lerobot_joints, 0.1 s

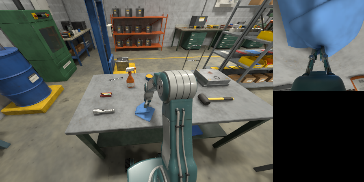R joints 2 29 108 2 43 18, 504 -15 16, 1 2 -100, 36 93 2, 6. Base. Head -8 42. Camera 23 142 630, 74 -10 -67, -14 -99 0
{"j1.pos": 2.2, "j2.pos": 28.7, "j3.pos": 107.7, "j4.pos": 1.5, "j5.pos": 42.9, "j6.pos": 18.1, "grip.pos": 9, "forward.pos": 0.0, "left.pos": 0.0, "turn_left.pos": 0.0, "pan.pos": -8.0, "tilt.pos": 42.0}

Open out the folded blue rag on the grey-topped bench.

{"j1.pos": 1.7, "j2.pos": 29.9, "j3.pos": 107.9, "j4.pos": 0.8, "j5.pos": 42.1, "j6.pos": 19.0, "grip.pos": 8, "forward.pos": -0.2, "left.pos": -0.2, "turn_left.pos": 0.0, "pan.pos": -8.0, "tilt.pos": 42.0}
